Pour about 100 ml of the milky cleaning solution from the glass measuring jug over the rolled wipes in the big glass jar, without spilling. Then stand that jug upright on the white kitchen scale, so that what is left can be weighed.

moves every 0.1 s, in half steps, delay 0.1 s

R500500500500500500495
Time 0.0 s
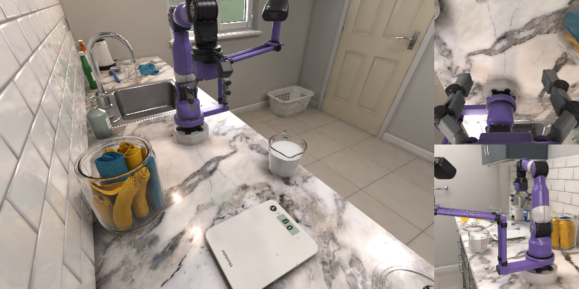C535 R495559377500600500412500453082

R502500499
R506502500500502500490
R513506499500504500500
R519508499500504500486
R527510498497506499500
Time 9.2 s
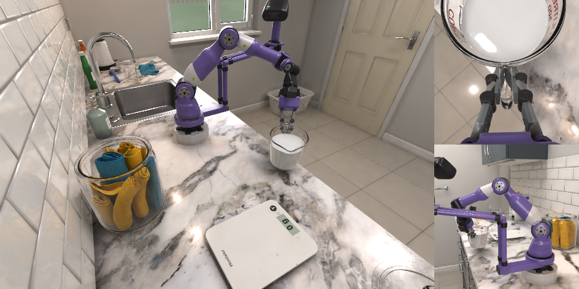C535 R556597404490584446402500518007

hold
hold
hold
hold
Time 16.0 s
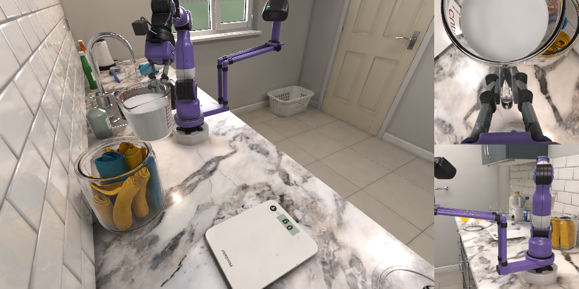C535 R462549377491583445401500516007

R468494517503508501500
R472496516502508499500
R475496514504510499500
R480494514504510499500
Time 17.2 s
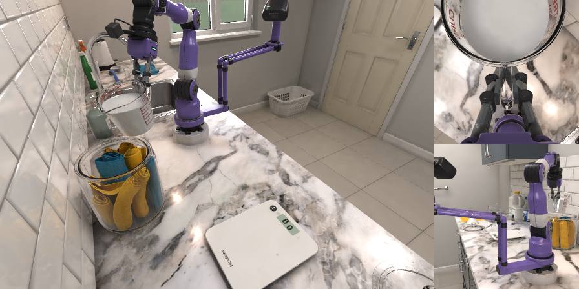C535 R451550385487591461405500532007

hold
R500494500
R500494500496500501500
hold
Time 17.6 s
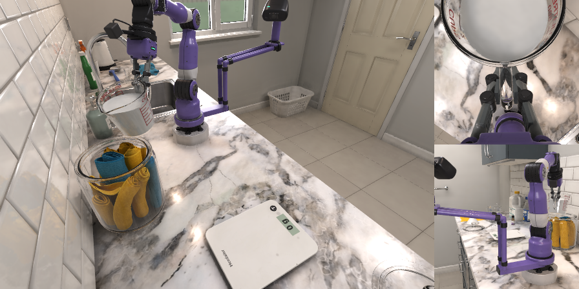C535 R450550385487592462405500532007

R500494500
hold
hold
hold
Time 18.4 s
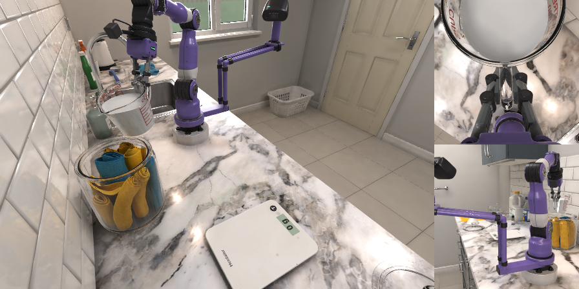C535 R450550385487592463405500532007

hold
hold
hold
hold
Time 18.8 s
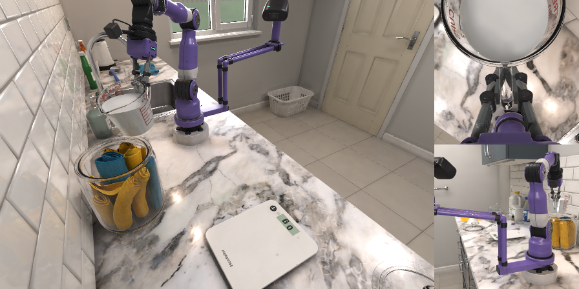C535 R450550385487592463405500532007

hold
hold
hold
hold
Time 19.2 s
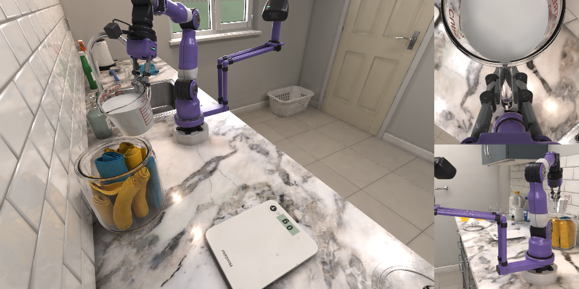C535 R450550385487592463405500532007

hold
hold
hold
hold
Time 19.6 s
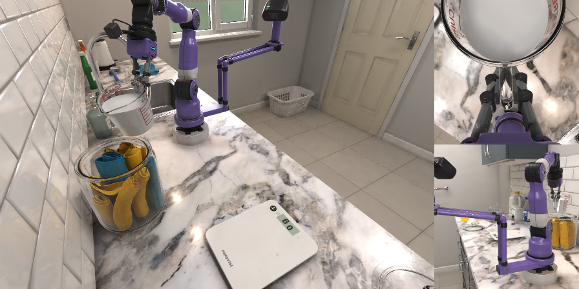C535 R450550385487592463405500532007

hold
hold
hold
hold
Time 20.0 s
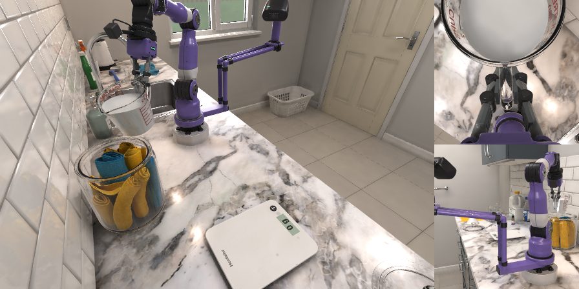C535 R450550385487592463405500532007

hold
hold
hold
hold
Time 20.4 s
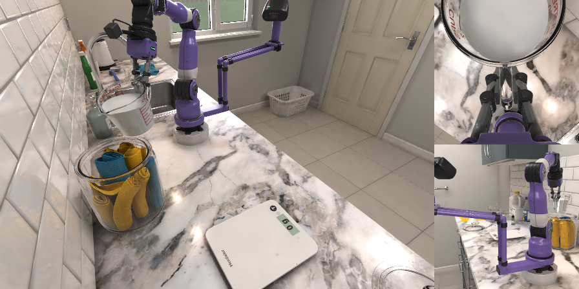C535 R450550385487592463405500532007

hold
hold
hold
hold
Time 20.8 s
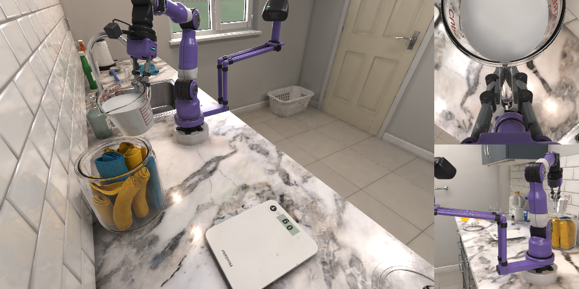C535 R450550385487592463405500532007

hold
hold
hold
hold
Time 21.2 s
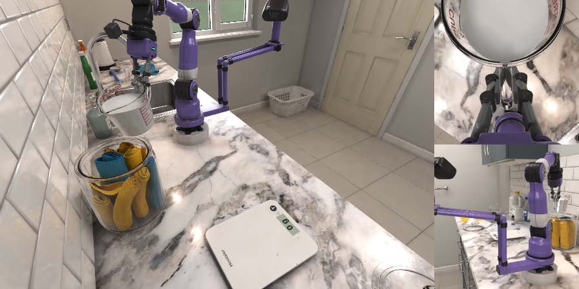C535 R450550385487592463405500532007

hold
hold
hold
hold
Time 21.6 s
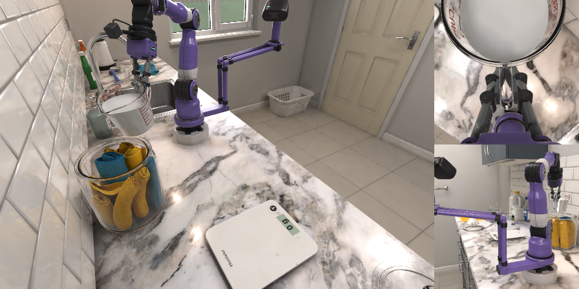C535 R450550385487592463405500532007

hold
R500494500498500501500
R500492500
R500490500500500500500
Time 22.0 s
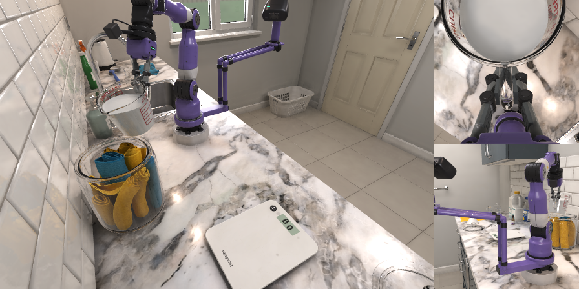C535 R450549385488592463405500532007

R500488500502500499500
R500488500502500499500
R500488500502500499500
R499488498502500499500
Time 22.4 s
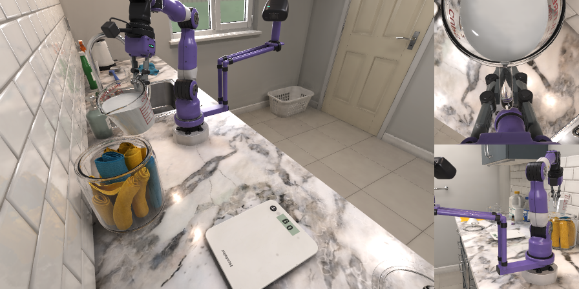C535 R450548385489594467405500532007

R500488500502500499500
R500490500500500500500
R500490500500500500500
R501490502500500500500
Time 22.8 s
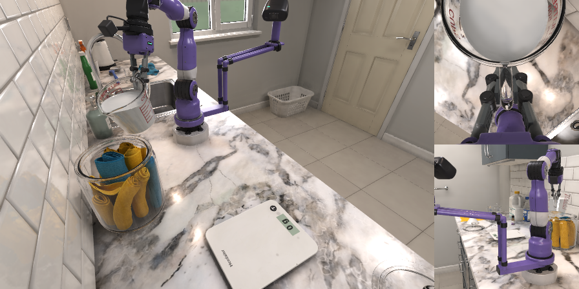C535 R450547385490595471405500532007

R501490502500500500500
R500492500500500500500
R499492503
R501492502498500501500
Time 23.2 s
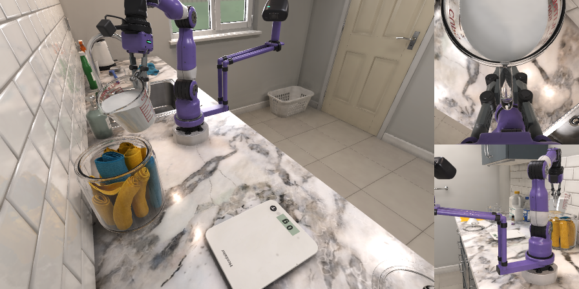C535 R450546386491596474405500532007

R500492500500500500500
R500492500
R501492502500500500500
R501490504
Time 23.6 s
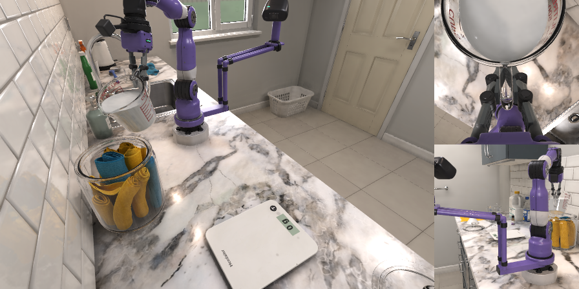C535 R450546386492597476405500532007

R501492502500500500500
R501492502
R501492502500500500500
R501492502
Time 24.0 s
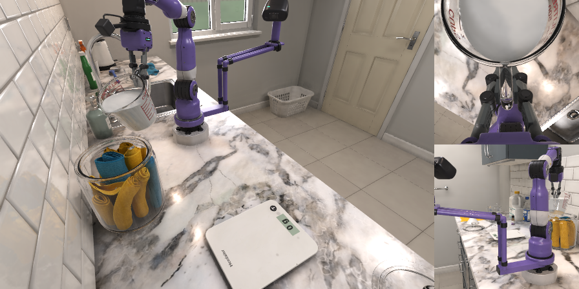C535 R451545386492597478405500532007

R501494502500500500500
R501494502
R501492502500500500500
R501492502
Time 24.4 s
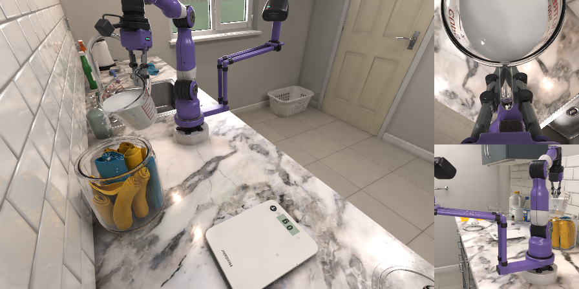C535 R451545387493598480405500532007

R501494502500500500500
R501494502
R501492502500500500500
hold
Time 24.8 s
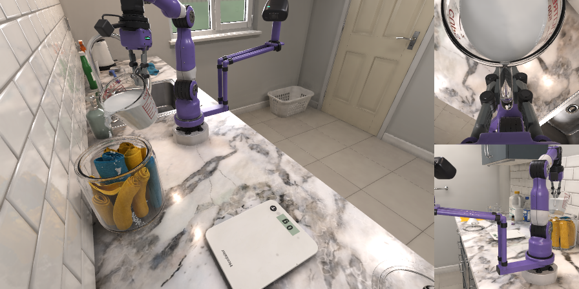C535 R451545387494598483405500532007

R501494502498500501500
R501494502498500501500
R501494502500500500500
hold
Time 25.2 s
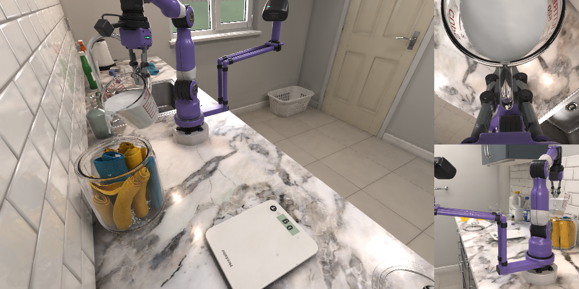C535 R451544388494599484405500532007

hold
hold
hold
hold
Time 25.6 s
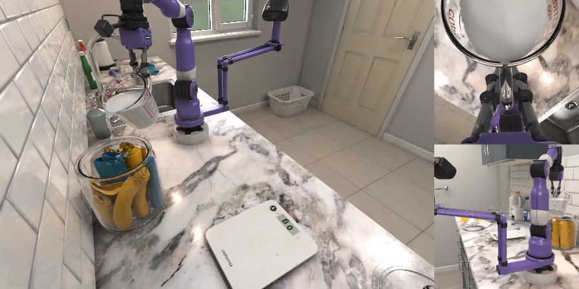C535 R451545388494599485405500532007

hold
hold
hold
hold
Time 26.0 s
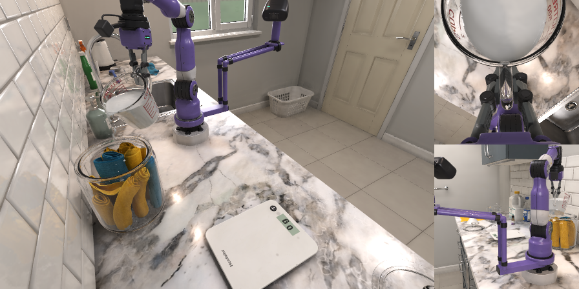C535 R451545388494599485405500532007

hold
hold
hold
hold
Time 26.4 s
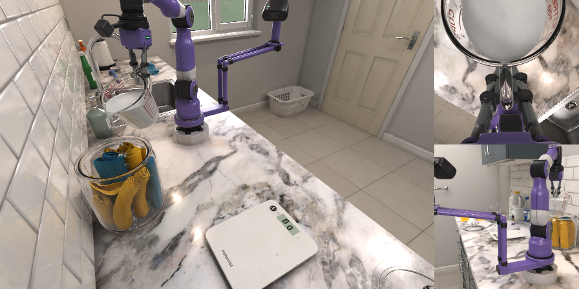C535 R451545388494599485405500532007

hold
hold
hold
hold
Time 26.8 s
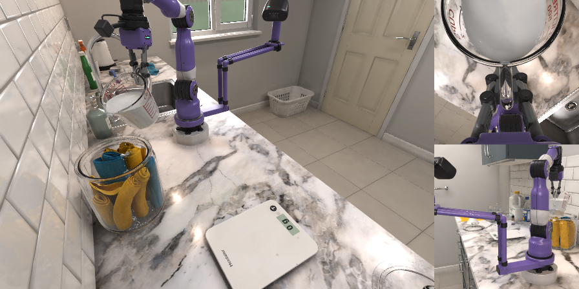C535 R451545388494599485405500532007

hold
hold
hold
hold
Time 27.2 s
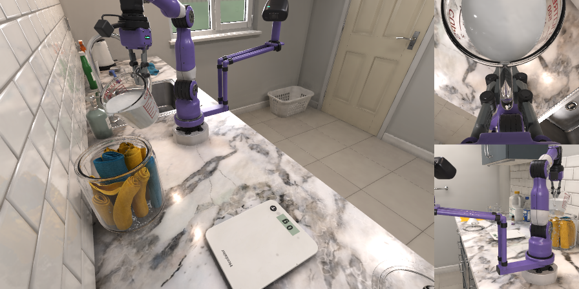C535 R451545388494599485405500532007

hold
hold
hold
hold
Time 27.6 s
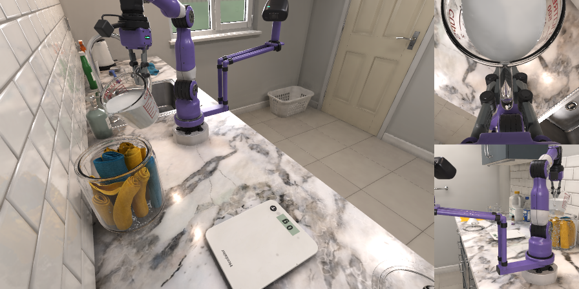C535 R451545388494599485405500532007

R497496493494500502500
R494498485493500503500
R493500481490500502500
R494500479488500503500
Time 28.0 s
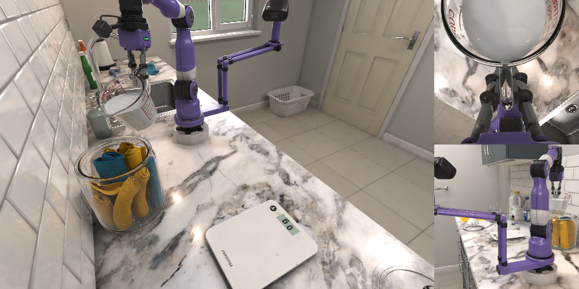C535 R450545386494598482405500532007

R494500479489500504500
R493498481489500504500
R494498485491500504500
R497498488493500503500
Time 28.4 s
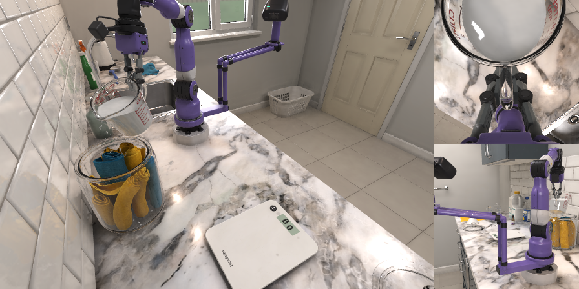C535 R449546381492597476405500532007

R499496492
hold
R500494500494500502500
hold
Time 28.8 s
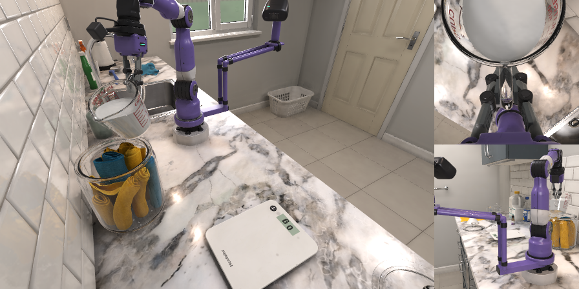C535 R448547380491596474405500532007

hold
R500494500498500501500
hold
hold
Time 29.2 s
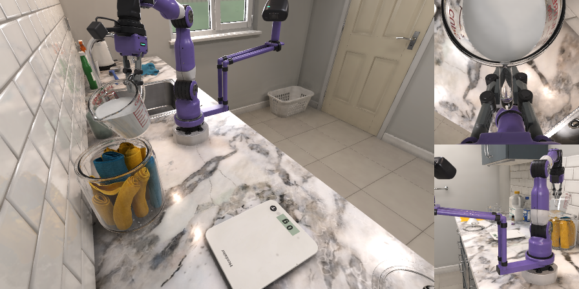C535 R448547380491596474405500532007

hold
hold
hold
hold
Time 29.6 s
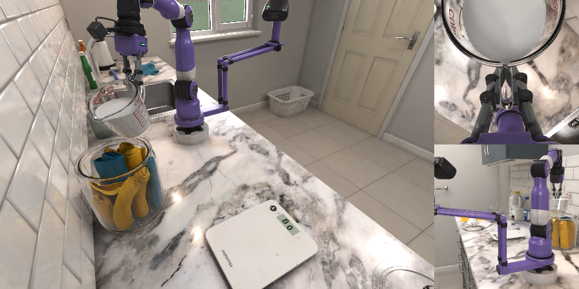C535 R448547380491596474405500532007

hold
hold
hold
hold
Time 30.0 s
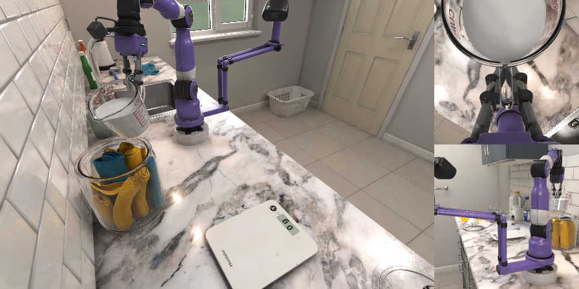C535 R448547380491596474405500532007

hold
hold
hold
hold
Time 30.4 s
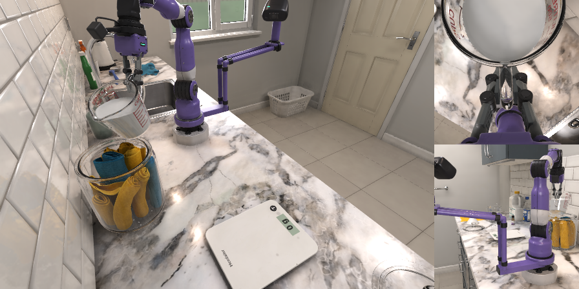C535 R448547380491596474405500532007

hold
hold
hold
hold
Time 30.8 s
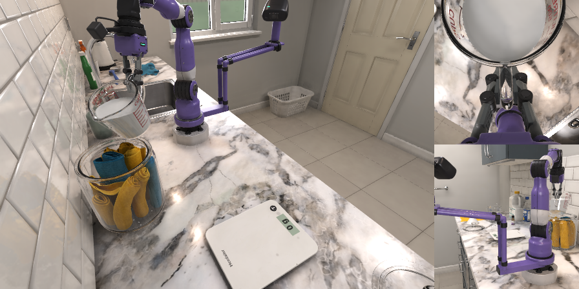C535 R448547380491596474405500532007

hold
hold
hold
hold
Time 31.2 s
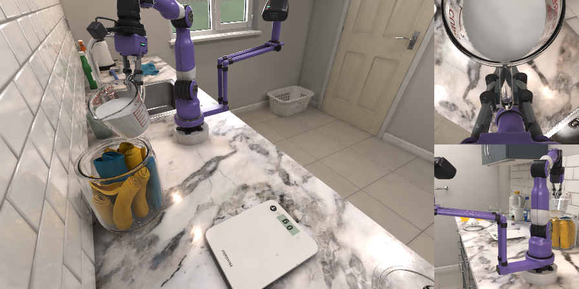C535 R448547380491596474405500532007

hold
hold
hold
hold
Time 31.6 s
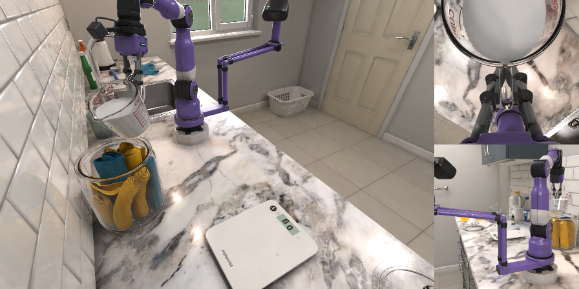C535 R448547380491596474405500532007

hold
hold
hold
hold
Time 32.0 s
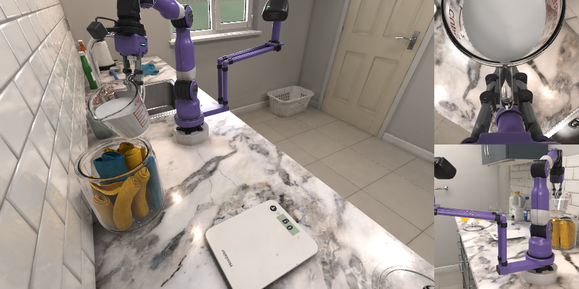C535 R448547380491596474405500532007

R500492500
R500492500498500501500
R499492498502500499500
R499492496502500499500
